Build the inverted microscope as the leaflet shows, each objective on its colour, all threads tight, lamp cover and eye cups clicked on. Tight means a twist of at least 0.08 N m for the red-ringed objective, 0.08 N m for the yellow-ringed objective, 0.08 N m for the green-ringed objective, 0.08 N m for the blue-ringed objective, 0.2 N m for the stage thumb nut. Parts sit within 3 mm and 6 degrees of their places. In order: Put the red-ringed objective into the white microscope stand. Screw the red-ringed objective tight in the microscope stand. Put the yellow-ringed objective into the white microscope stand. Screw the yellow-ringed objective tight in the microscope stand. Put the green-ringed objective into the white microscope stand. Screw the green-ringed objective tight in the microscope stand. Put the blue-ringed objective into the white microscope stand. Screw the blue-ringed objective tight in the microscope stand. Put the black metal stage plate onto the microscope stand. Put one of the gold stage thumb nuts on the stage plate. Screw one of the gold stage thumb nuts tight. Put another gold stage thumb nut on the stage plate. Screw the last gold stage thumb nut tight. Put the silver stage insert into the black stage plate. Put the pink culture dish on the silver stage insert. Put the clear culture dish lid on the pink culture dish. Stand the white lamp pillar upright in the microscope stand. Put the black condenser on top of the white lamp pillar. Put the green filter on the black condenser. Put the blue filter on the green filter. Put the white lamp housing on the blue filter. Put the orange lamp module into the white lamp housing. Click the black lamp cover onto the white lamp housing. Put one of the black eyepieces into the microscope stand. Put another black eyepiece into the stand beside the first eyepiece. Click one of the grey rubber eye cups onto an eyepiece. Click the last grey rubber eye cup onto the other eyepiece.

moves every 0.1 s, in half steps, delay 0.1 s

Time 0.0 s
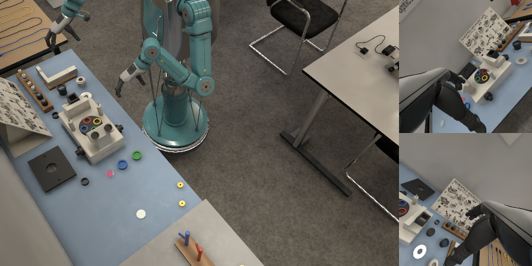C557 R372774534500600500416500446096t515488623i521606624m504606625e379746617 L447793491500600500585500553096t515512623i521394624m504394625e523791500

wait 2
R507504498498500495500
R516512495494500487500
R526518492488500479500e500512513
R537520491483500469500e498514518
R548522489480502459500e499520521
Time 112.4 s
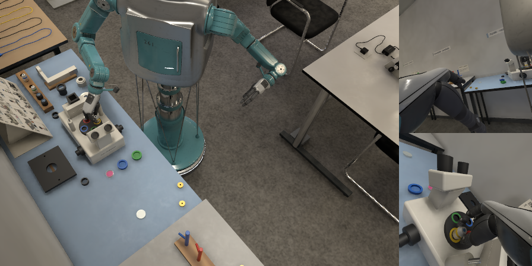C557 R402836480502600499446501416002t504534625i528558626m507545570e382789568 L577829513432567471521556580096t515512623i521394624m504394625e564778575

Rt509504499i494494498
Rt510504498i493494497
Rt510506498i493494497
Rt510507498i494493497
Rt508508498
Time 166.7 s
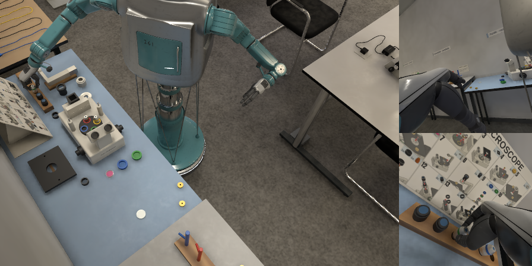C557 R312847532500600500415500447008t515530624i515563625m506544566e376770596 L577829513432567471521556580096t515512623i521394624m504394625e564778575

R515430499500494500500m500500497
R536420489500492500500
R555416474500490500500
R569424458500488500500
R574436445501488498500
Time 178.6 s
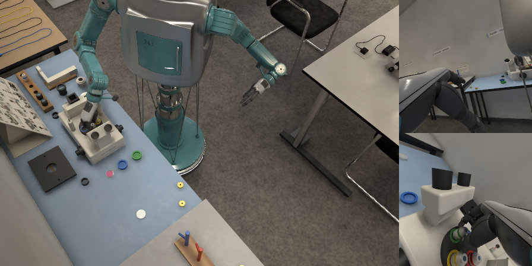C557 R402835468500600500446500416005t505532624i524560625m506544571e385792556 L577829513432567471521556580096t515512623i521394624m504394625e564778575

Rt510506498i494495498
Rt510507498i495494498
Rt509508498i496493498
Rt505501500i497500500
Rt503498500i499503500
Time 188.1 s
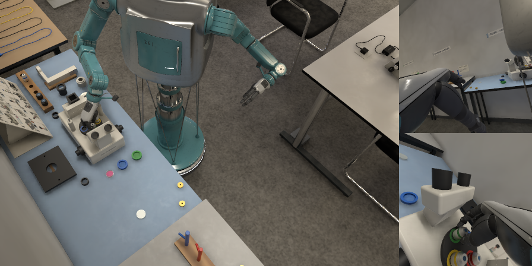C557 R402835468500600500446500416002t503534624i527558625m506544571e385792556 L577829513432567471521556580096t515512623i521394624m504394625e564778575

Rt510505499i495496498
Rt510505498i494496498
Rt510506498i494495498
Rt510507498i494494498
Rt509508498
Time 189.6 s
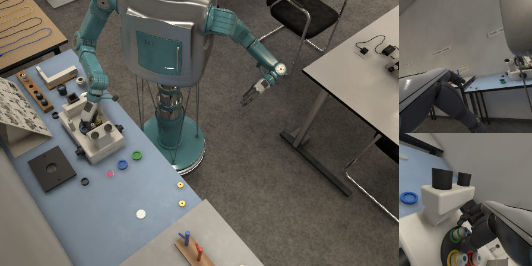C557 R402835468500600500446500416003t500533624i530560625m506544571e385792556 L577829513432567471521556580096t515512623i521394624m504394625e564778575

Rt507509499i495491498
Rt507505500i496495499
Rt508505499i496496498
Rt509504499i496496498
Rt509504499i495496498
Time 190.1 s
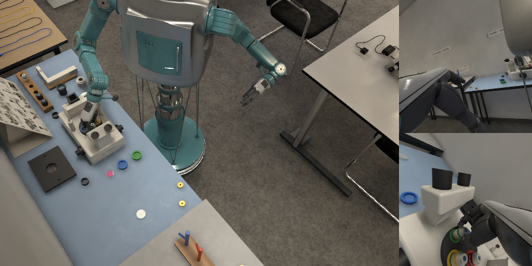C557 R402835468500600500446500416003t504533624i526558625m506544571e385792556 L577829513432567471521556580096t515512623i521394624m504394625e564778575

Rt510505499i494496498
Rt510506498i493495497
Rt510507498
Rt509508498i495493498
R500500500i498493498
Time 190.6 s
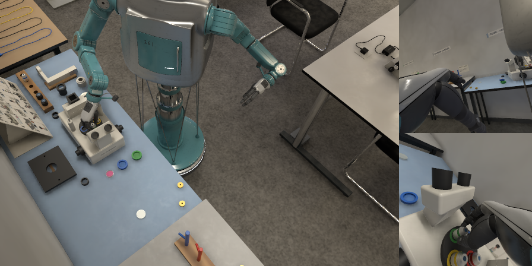C557 R402835468500600500446500416009t512529625i517563625m506544571e385792556 L577829513432567471521556580096t515512623i521394624m504394625e564778575

Rt504499500i498502500
Rt502496499i500504499
Rt500496499
Rt495498500i506502500
Rt489502500i511498500
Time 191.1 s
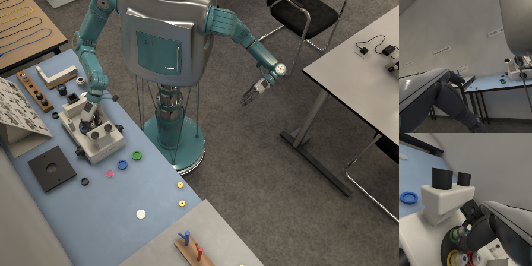C557 R402835468500600500446500416015t514525624i517567625m506544571e385792556 L577829513432567471521556580096t515512623i521394624m504394625e564778575

Rt486506500i514494500
Rt489508500i510493500
Rt496508500i503493500
Rt503509499i497492499
Rt507509499i494491498
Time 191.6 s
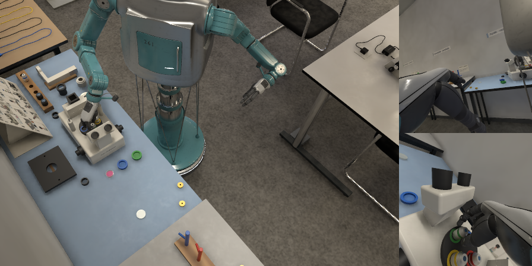C557 R402835468500600500446500416002t501534624i529558625m506544571e385792556 L577829513432567471521556580096t515512623i521394624m504394625e564778575

Rt508506500i496494499
Ri496495499
Rt508505499i496496498
Rt509505499i495496498
Rt510505498i494496497
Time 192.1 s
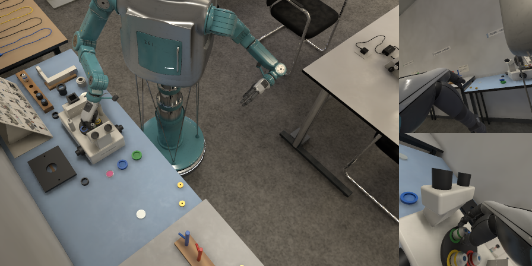C557 R402835468500600500446500416004t504533625i525559625m506544571e385792556 L577829513432567471521556580096t515512623i521394624m504394625e564778575

Rt510505498i494495497
Rt510506498i494495498
Rt509508498i495494498
Rt508508498
Rt504500500i498501500
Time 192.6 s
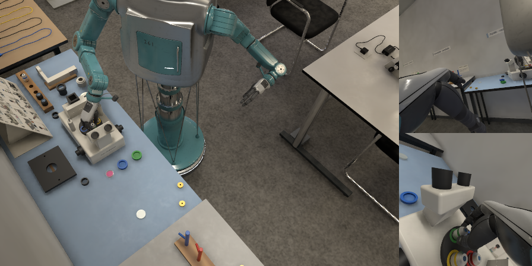C557 R402835468500600500446500416009t513529625i516563625m506544571e385792556 L577829513432567471521556580096t515512623i521394624m504394625e564778575

Rt502497500i499503500
Rt501496500i500504500
Rt497498499i503503499
Rt491500500i509500500
Rt487505500i513496500
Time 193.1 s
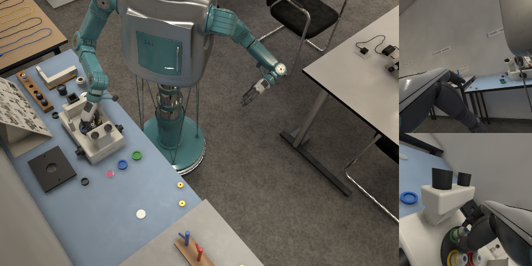C557 R402835468500600500446500416014t511526624i519567625m506544571e385792556 L577829513432567471521556580096t515512623i521394624m504394625e564778575

Rt487507500i512493500
Rt493508499i506493499
Rt501509499i500492499
Rt506509499i495491498
Rt508506500i495493499
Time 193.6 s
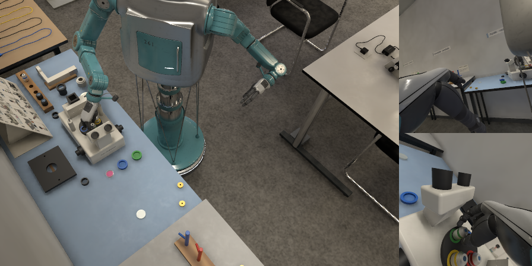C557 R402835468500600500446500416001t501535624i529557624m506544571e385792556 L577829513432567471521556580096t515512623i521394624m504394625e564778575

hold
Rt508504500i496496499
Rt509505499i496496498
Rt510504499i495496498
Rt510505498i494496497
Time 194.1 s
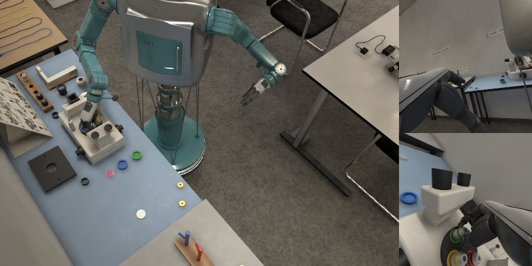C557 R402835468500600500446500416004t505532624i525559625m506544571e385792556 L577829513432567471521556580096t515512623i521394624m504394625e564778575

Rt511506498i494495498
Rt510507498i494494498
Rt509508498
Rt505501500i497500500
Rt503499499i498502499
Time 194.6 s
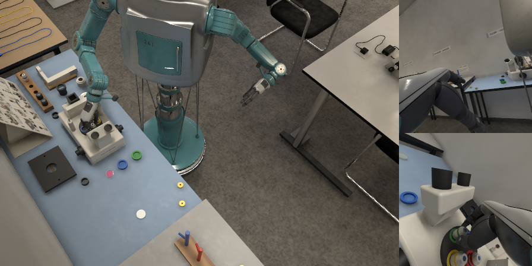C557 R401835468500600500446500416009t513529625i516563626m506544571e385792556 L577829513432567471521556580096t515512623i521394624m504394625e564778575

Rt502496499i499504499
Rt500497499i502503499
Rt494499500i507501500
Rt488503500i512497500
Rt486507500i513494500
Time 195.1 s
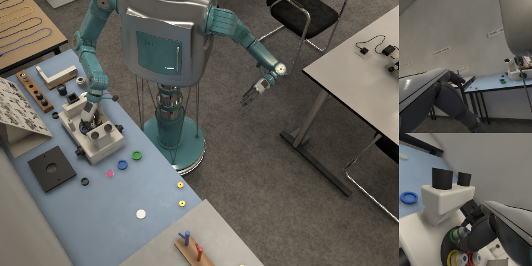C557 R402835468500600500446500416014t509526624i522566625m506544571e385792556 L577829513432567471521556580096t515512623i521394624m504394625e564778575

Rt490508500i508493500
Rt498508500i502493500
Rt504509500i496492499
Rt507509499i495491498
Rt507505500i496494499
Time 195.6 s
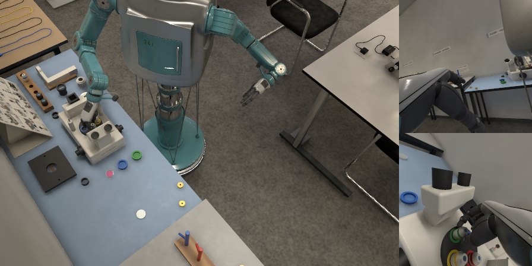C557 R402835468500600500446500416000t502536624i528557625m506544571e385792556 L577829513432567471521556580096t515512623i521394624m504394625e564778575

Rt507503499i497496498
Ri496496498
Rt508503499i495497498
Rt508504499i494496498
Rt510504499i494496498
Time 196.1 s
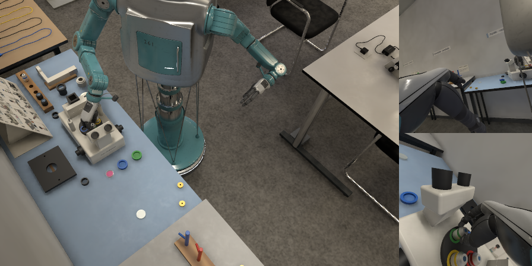C557 R402835468500600500446500416004t506532624i523560625m506544571e385792556 L577829513432567471521556580096t515512623i521394624m504394625e564778575

Rt510505498i495495498
Rt509507498i495494498
Rt508508498
Rt503499500i497501500
Rt502496499i499504499
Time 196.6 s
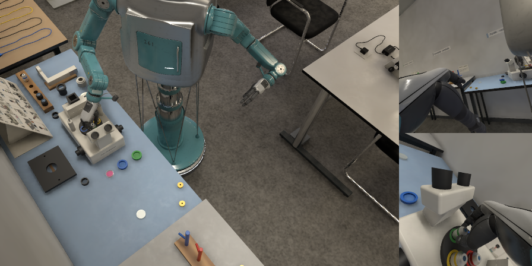C557 R402835468500600500446500416009t514529625i516563626m506544571e385792556 L577829513432567471521556580096t515512623i521394624m504394625e564778575

Rt500496499i500504499
Rt496498499i505503499
Rt490501500i510499500
Rt486505500i513495500
Rt488507500i512493500
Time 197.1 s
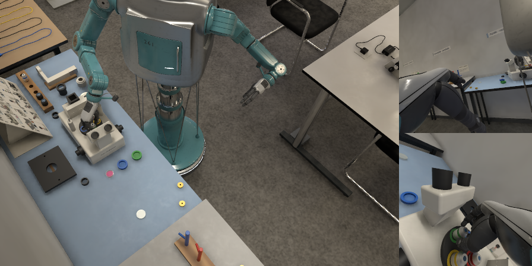C557 R402835468500600500446500416013t506527624i525565625m506544571e385792556 L577829513432567471521556580096t515512623i521394624m504394625e564778575

Rt495508500i505493500
Rt502509500i498492499
Rt507510499i495491498
Rt508506500i495493499
Ri496495499
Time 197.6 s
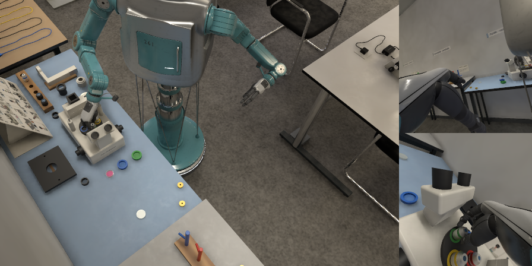C557 R402835468500600500446500416001t502535624i528557625m506544571e385792556 L577829513432567471521556580096t515512623i521394624m504394625e564778575

Rt508504499i496496498
Rt508505499i495496498
R500502500t510505499i495496498
Rt510505499i494496498
Rt511506498i494495498
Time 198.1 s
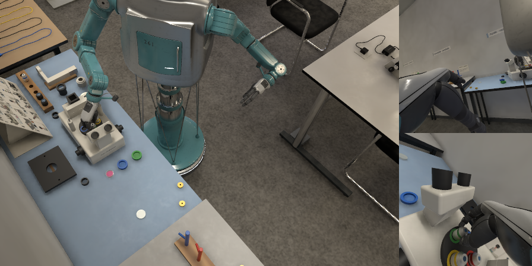C557 R402835468500600500446500416006t506531625i522561625m506544571e385792556 L577829513432567471521556580096t515512623i521394624m504394625e564778575

Rt511507498i495494498
Ri496493498
Rt504501499i497500499
Rt502498499i498503499
Rt501496499i499504499
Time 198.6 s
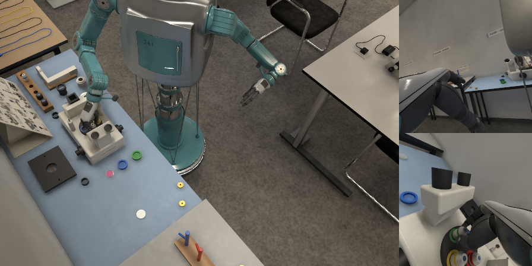C557 R402835468500600500446500416011t514528624i515564625m506544571e385792556 L577829513432567471521556580096t515512623i521394624m504394625e564778575

Rt499497500i503503500
Rt492500500i508501500
Rt487504500i513497500
Rt486507500i513494500
Rt492508500i508493500
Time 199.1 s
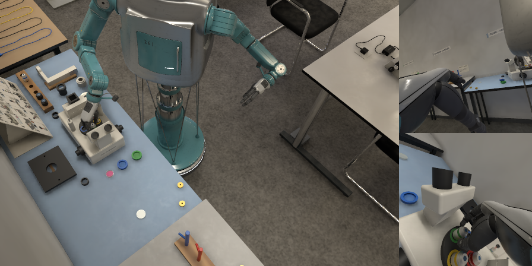C557 R402835468500600500446500416010t503528624i528564625m506544571e385792556 L577829513432567471521556580096t515512623i521394624m504394625e564778575

Rt500508500i501492500
Rt506509499i496491498
Rt507509499i494491498
Rt507505500i495495499
Rt508504500
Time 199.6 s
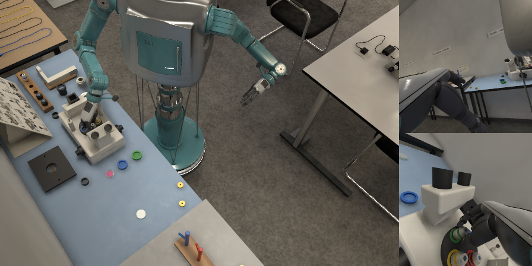C557 R402835468500600500446500416001t502535624i527557625m506544571e385792556 L577829513432567471521556580096t515512623i521394624m504394625e564778575

Ri496496498
Rt509505499i495496498
Rt510505498i494496497
Rt511506498i494495498
Rt510507498i494494498
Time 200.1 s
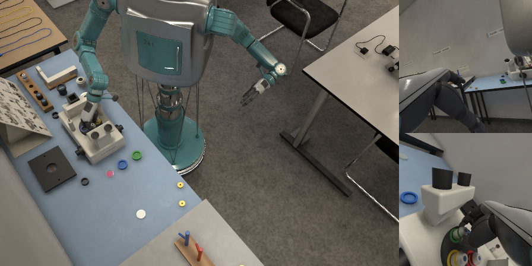C557 R402835468500600500446500416007t508530625i521562625m506544571e385792556 L577829513432567471521556580096t515512623i521394624m504394625e564778575

Rt509508498
hold
Rt503499499i498501499
Rt502496499i499504499
Rt500496499i500504499
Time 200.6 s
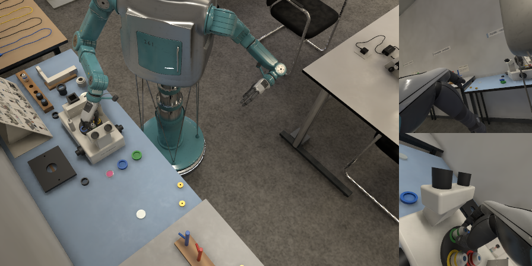C557 R402835468500600500446500416012t514527624i515564625m506544571e385792556 L577829513432567471521556580096t515512623i521394624m504394625e564778575

Rt495498500i506502500
Rt489502500i511498500
Rt486506500i514494500
Rt490508500i510493500
Rt496508500i503493500
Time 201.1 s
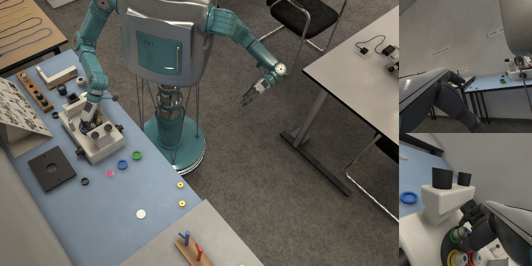C557 R402835468500600500446500416008t501530624i530562625m506544571e385792556 L577829513432567471521556580096t515512623i521394624m504394625e564778575

Rt503509500i497492499
Rt507509499i495491498
Rt508506500i496494499
Ri496495498
Rt508505499i496496498
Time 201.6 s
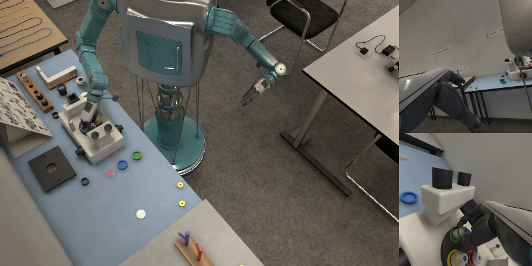C557 R402835468500600500446500416002t503534625i527557625m506544571e385792556 L577829513432567471521556580096t515512623i521394624m504394625e564778575

Rt509505499i495496498
Rt510505498i494496497
Rt511505498i494495497
Rt510506498i494495498
Rt509508498i495494498
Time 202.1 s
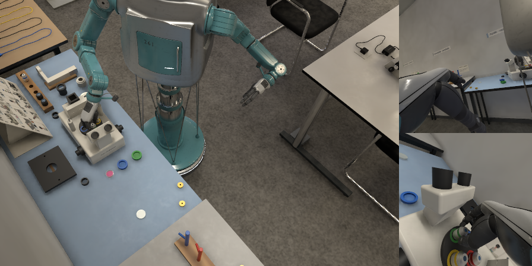C557 R402835468500600500446500416008t510530624i520562625m506544571e385792556 L577829513432567471521556580096t515512623i521394624m504394625e564778575

Rt508508498
Rt503500500i497501500
Rt502497500i499503500
Rt501496500i500504500
Rt497498499i503503499
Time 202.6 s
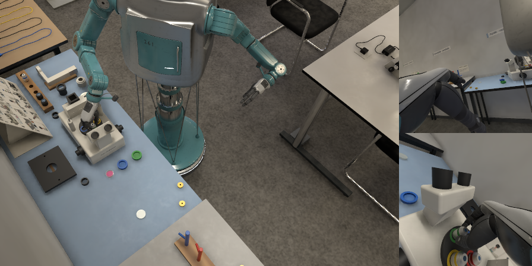C557 R402835468500600500446500416013t515527625i516565625m506544571e385792556 L577829513432567471521556580096t515512623i521394624m504394625e564778575

Rt491500500i509500500
Rt487505500i513496500
Rt487507500i512493500
Rt493508499i506493499
Rt501509499i499492499
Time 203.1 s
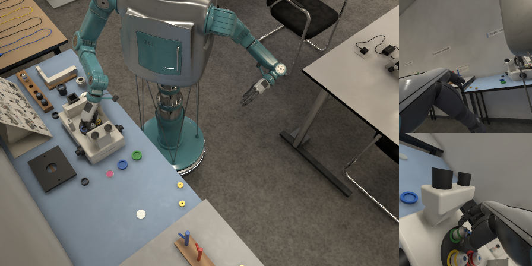C557 R402835468500600500446500416006t500531624i530561625m506544571e385792556 L577829513432567471521556580096t515512623i521394624m504394625e564778575

Rt506509499i495491498
Rt508506500i495493499
hold
Rt508504500i496496499
Rt509505499i496496498
